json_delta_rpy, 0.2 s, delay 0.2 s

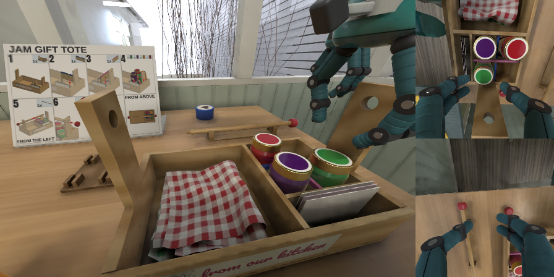R 510 -381 162, 0 0 -100, -100 0 0, 41, tips 0 -29 145, 12 28 147, -12 28 147. L 336 -225 154, 0 -11 -99, 100 0 0, 53, tips 0 36 146, 12 -34 146, -12 -34 146. Base. Head -10 30. Camera 197 -15 228, 85 -15 -50, -17 -99 0

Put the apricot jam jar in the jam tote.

{}
